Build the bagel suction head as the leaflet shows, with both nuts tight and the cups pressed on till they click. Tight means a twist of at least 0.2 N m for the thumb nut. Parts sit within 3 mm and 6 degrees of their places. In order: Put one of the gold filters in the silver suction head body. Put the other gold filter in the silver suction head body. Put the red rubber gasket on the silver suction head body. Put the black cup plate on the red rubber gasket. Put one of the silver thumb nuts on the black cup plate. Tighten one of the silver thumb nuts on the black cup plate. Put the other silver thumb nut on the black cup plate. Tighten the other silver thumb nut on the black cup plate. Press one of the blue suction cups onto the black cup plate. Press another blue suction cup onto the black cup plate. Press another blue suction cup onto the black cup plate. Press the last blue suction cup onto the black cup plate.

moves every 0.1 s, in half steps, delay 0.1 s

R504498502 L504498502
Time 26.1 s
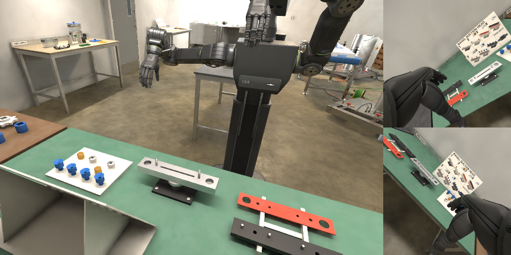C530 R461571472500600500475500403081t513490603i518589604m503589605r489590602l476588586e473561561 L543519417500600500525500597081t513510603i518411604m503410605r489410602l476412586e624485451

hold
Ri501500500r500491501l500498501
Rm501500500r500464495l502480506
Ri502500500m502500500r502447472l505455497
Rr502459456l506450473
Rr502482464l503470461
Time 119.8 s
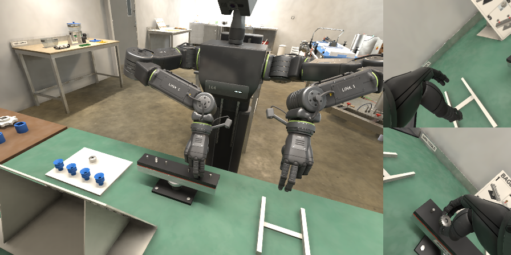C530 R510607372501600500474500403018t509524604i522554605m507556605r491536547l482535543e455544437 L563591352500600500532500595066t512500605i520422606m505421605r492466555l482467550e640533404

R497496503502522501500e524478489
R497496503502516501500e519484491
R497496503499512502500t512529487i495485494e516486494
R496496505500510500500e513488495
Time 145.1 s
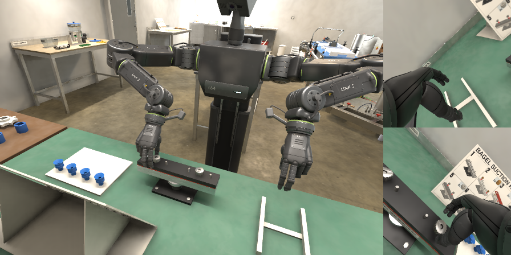C530 R474606382500600499472499404046t511507605i520565605m506565606r491534555l482533550e432541460 L563591352500600500532500595066t512500605i520422606m505421605r492466555l482467550e640533404

R514500487t501506500
R510500482t500506500
R506500481t500508500
R497498481t501509500
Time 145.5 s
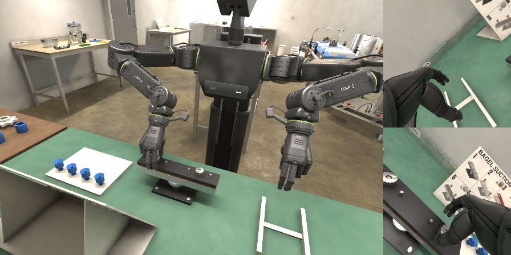C530 R477606380500600500472500404046t512506605i520565605m506565606r491534555l482533550e434542457 L563591352500600500532500595066t512500605i520422606m505421605r492466555l482467550e640533404

R490500483t500511500
R485500485t499511499
R480500491t496511499
R475498498t495507499
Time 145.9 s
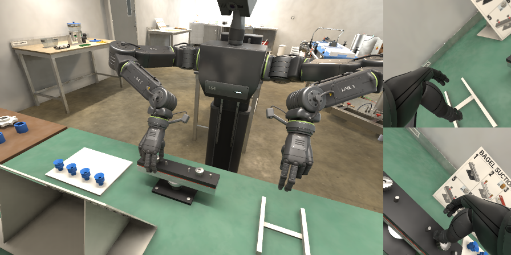C530 R476606376500600500472500404040t517513605i520565605m506565606r491534555l482533550e435542456 L563591352500600500532500595066t512500605i520422606m505421605r492466555l482467550e640533404

R473498506t493505499
R477498514t492500500
R481502520t492496500
R487502525t493492501
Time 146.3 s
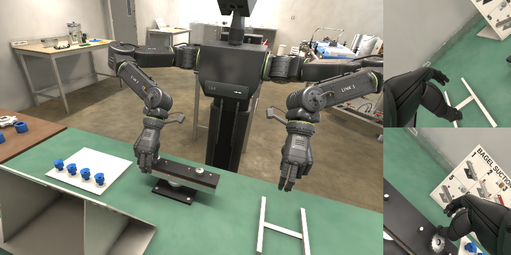C530 R473606376500600499472500404029t515523603i520565605m506565606r491534555l482533550e434542457 L563591352500600500532500595066t512500605i520422606m505421605r492466555l482467550e640533404

R495504526t495489501e493496512
R502504527t498486501
R509502524t501483502
R514500519t504485501
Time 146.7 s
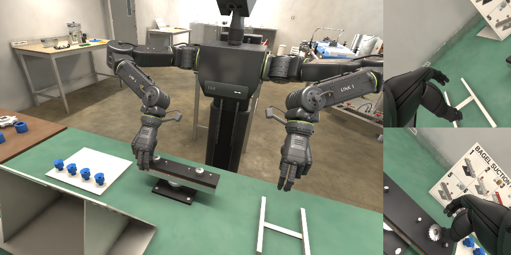C530 R471606379500600499472499404031t506522603i520565605m506565606r491534555l482533550e432542460 L563591352500600500532500595066t512500605i520422606m505421605r492466555l482467550e640534404

R512500512t506489501
Rt507495500
R503500503t505501500
Rt502506500
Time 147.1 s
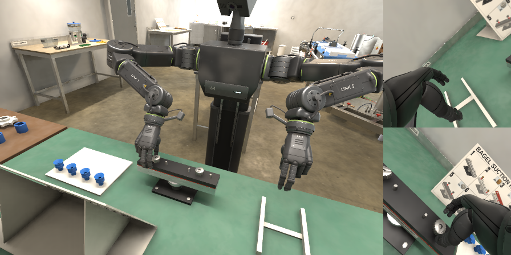C530 R473607382500600499472499404047t511506604i520565605m506565606r491534555l482533550e432542461 L563591352500600500532500595066t512500605i520422606m505421605r492466555l482467550e640534404

Rt501507500
Rt501508500
R504498500t501508500
R509498499t501509500
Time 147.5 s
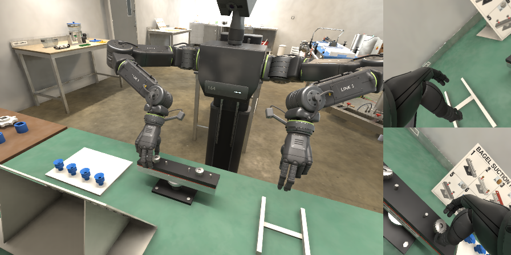C530 R473607382500600500472500404045t512508604i520565605m506565606r491534555l482533550e432542461 L563591352500600500532500595066t512500605i520422606m505421605r492466555l482467550e640534404

R512496498t502509500
R512496497t503510500
R512498492t504510500
R511498490t505511500
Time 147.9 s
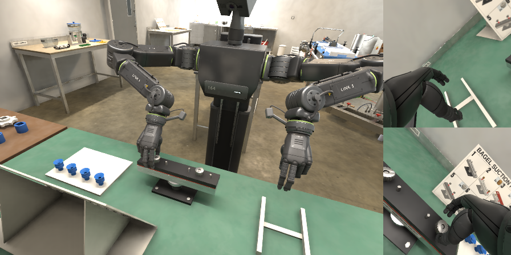C530 R474607382500600500472500404044t510509604i520565605m506565606r491534555l482533550e432542460 L563591352500600500532500595066t512500605i520422606m505421605r492466555l482467550e640534404

R509498489t505512500
R506498487t505514499
R502498486t504515499
R497498486t501515498
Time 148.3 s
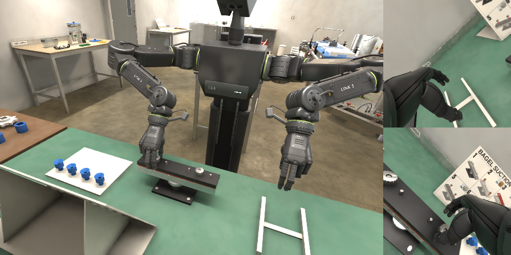C530 R476606380500600500472500404044t514508605i520565605m506565606r491534555l482533550e433542458 L563591352500600500532500595066t512500605i520422606m505421605r492466555l482467550e640534404

R493498486t498514498
R490498489t496510498
R487498490t495504499
R487498494t494501500
